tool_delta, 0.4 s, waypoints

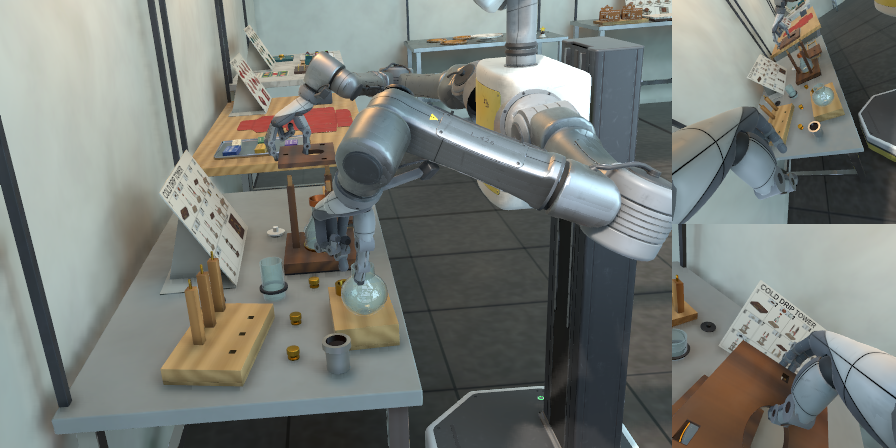R -151 442 1723, 1 100 -1, -100 1 -3, 58, tips 13 14 134, 26 88 136, 7 88 135, -11 47 60. L -8 412 906, 0 100 0, 47 0 -88, 20, tips 14 -25 134, 16 -77 135, 7 -47 80, -11 -44 71. Base. Camera 727, -3 35 94, 100 7 0

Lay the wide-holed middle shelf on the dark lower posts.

R540495520501500500486t501537491i498482498m499481496r500500500 L500500500500500500499t500500500i500500500m500500500r500500500 B500500500
